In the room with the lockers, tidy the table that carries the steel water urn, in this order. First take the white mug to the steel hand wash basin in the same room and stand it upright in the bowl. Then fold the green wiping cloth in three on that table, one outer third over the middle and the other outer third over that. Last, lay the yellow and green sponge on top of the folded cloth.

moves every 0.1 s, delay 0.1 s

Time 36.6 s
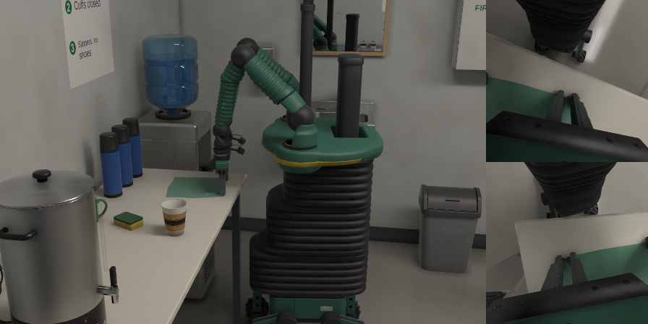C518 R479715837500600500498500400016e504573844 L478715795500600500498500400011e500572784

R500501497 L501501503500500500497
R500500497500500500497 L501501503
R500501497 L501501503500500500497
R500501498500500500497
L501501502
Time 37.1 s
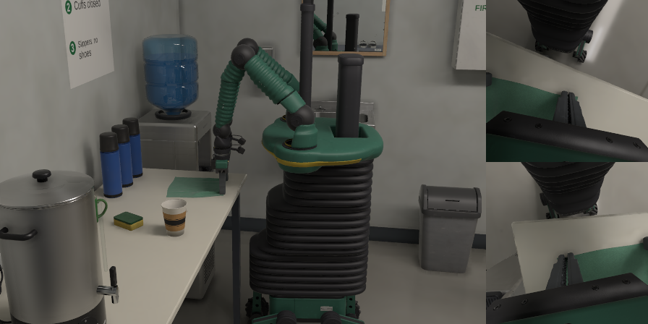C518 R479715836500600500498500400002e504573843 L478715796499600500498500400002e501572785

R501501499
L501501501500500500497
hold
hold
R499495500500500497500 L499495501501500497505
R496489499499499494500 L496489501501501494500
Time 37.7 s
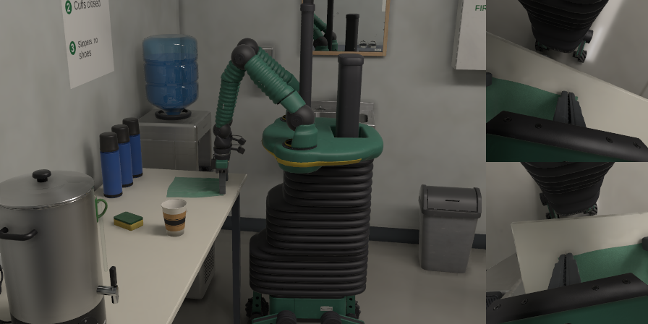C518 R479715836500600500498500400002e504573843 L478715796500600500499500400002e500572784

R492482499499499490500 L492482501500501489500
R489478499499500486500 L490478501499500486500
R484480500500500484500 L486481501500500483500
R480486501500500483500 L481487501500500482500
R478492501500500482500 L479492501500500482500
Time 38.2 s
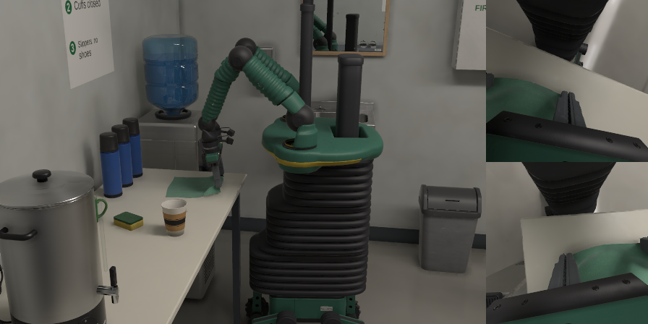C518 R473706835522598500499500400002e499576848 L472706796522598500498500400002e494576776

R477496500499500482500 L478495501500500482500
R477500501499500482500 L479499501500500482500
R478502501499500482500 L479502500499500482500
R479504501500500483500 L480504500499500483500
R481505500500500485500 L482504501499500485500
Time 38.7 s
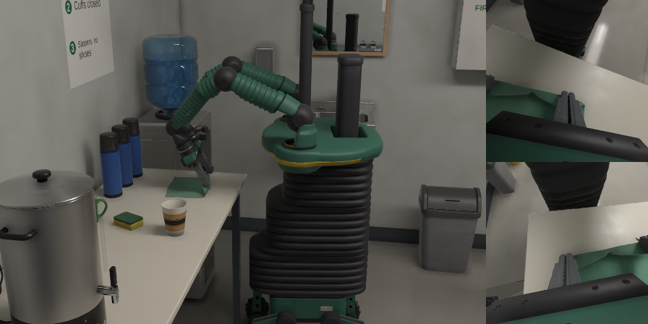C518 R460705835552586499499500400002e484602850 L460705797552585499498501400002e481600776

R486504500500500488500 L488504501500500488500
R493502501500500492500 L493502500500500492500
R499500501500500496500
hold
hold
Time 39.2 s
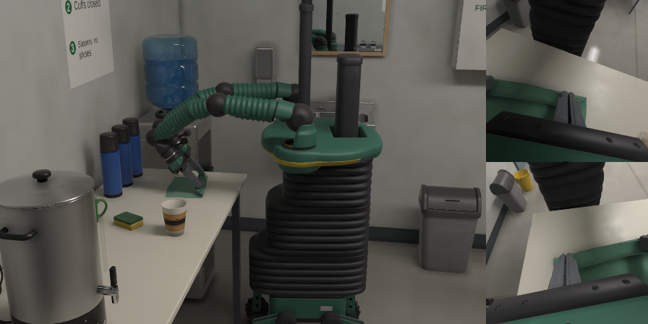C518 R454707835565576499499500400002e480621850 L454707797564576500498501400002e477616778

hold
hold
hold
hold
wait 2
R502497503500500500513 L500497497500500500513
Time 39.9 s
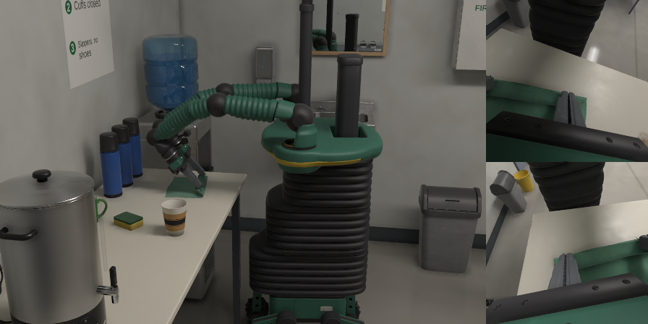C518 R454707835565576499499500400002e480621850 L455707797564577499498501400002e477616778

R501495505500500500524 L500496495499500500524
R500495507 L499496494
R500496506500501501500 L499496495
R498495504500501503500 L497494496500500502500
R495491502500500506500 L495490498500500506500
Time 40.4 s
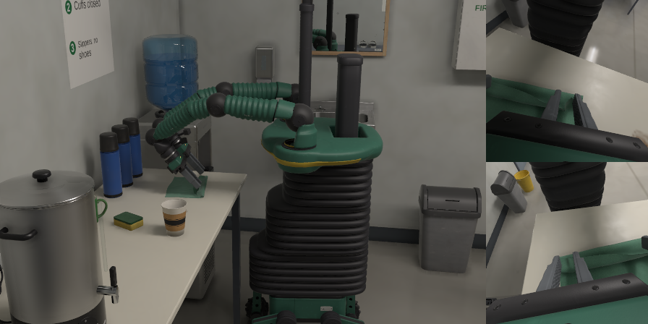C518 R454705838564577499498500400026e480618852 L453706794564577499498500400026e477615777

R490484501500500510500 L490485499501500511500
R486480501500500514500 L486481500501500514500
R482481502501500517500 L482481500500500516500
R479486502501500518500 L479486500500500517500
R475496501501500518500 L474496500500500518500
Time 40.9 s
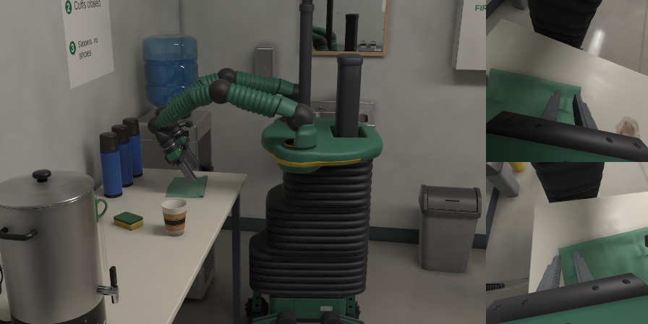C518 R446698839545589499498500400026e485599852 L446698794546589499498500400026e481598775

R473504501500500517500 L470504500501500518500
R471508502500500517500 L469508501501500518500
R470508502501500518500 L469509500500500518500
R471508501501500518500 L470508501500500517500
R474509501500500517500 L472509501501500517500
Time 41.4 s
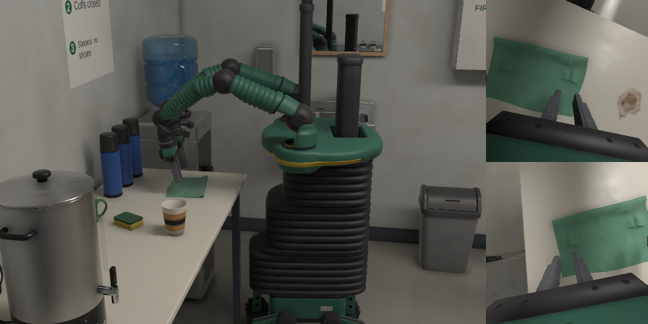C518 R433701839519598499498500400026e487594851 L432701794519598499498500400026e484593775

R481516501500500513500 L479515501501500513500
R488522501500500508500 L487522500500500508500
R495522501500500504500 L494523500500500504500
R499518501 L499518500
R501509500 L501509500
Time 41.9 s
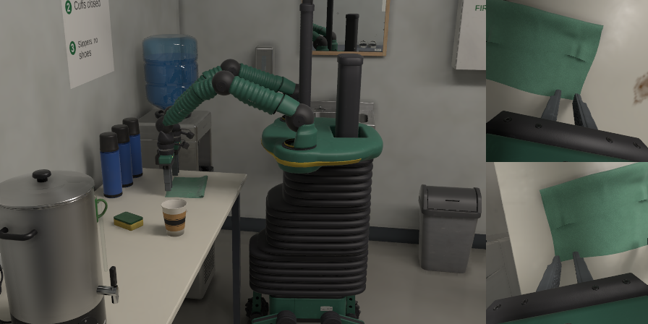C518 R424710839501600499498499400026e487596850 L422710794501600500498500400026e483596776

R502502500
hold
hold
hold
R500500500501500500500 L500501500
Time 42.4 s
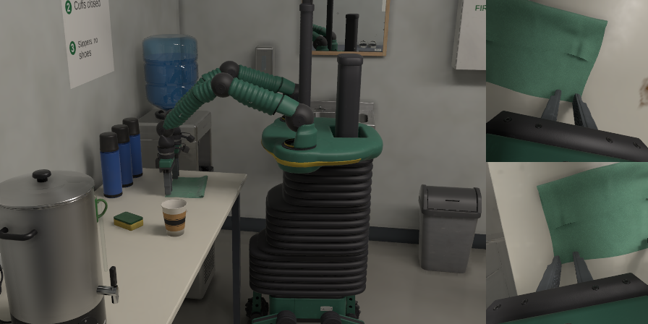C518 R424713840500600499498499400026e486597850 L422713794500600500498500400026e482597777

R497503500 L498506500
R497505500 L498508500
R499507500 L499506500
R500507500
R500506500
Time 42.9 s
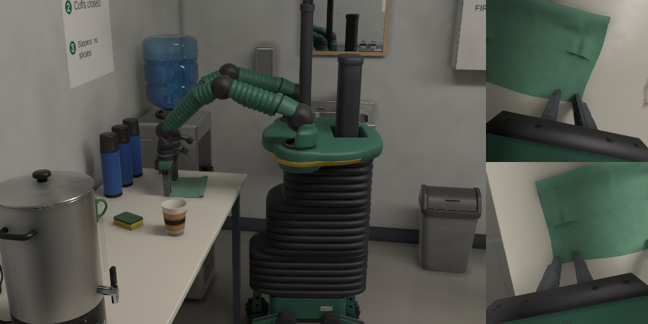C518 R423715840500600500498500400026e485600850 L421715794500600500498500400026e481599777

R500505500 L501503500500501500500
R500504500
R500503500
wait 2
R500503499500500500495 L501503501500500500495
R500502498 L501502502
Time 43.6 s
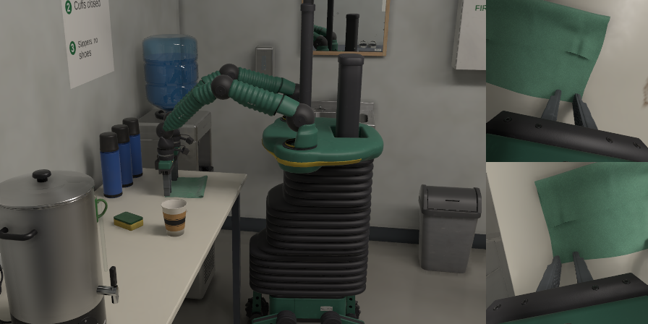C518 R423715839500600500498500400026e485600850 L421715794499600500498500400026e481599777

R501502497501500500495 L501502503500500499495
R501502497 L501502504
R501502497500500500495 L501502503500500500495
R501502496 L501502503
R501502497500500500497 L501502503500500500497
